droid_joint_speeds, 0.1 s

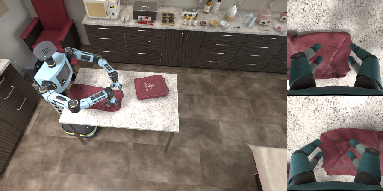R joints 82 20 -92 68 -95 83 47, 556 -93 90, -1 0 -100, -100 -3 1, 69, tips 18 -43 131, 19 42 131, -19 42 131, -19 -42 131. L joints 66 19 -66 72 -117 97 44, 549 103 90, -1 0 -100, 100 -3 -1, 68, tips 19 42 131, 19 -42 131, -19 -42 131, -19 43 131. Torso joints 703. Base. Camera 985 -906 1540, -8 56 -83, 99 16 1

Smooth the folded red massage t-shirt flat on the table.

[0.00, 0.01, 0.00, 0.03, 0.00, 0.00, 0.01, 0.38, 0.000, 0.000, 0.000, 0.000, 0.000, 0.000, 0.000, 0.000, 0.000, 0.000, 0.000, 0.000, 0.01, -0.04, -0.01, -0.05, -0.01, -0.01, -0.01, 0.39, 0.000, 0.000, 0.000, 0.000, 0.000, 0.000, 0.000, 0.000, 0.000, 0.000, 0.000, 0.000, 0.000, 0.000, 0.000, 0.00]
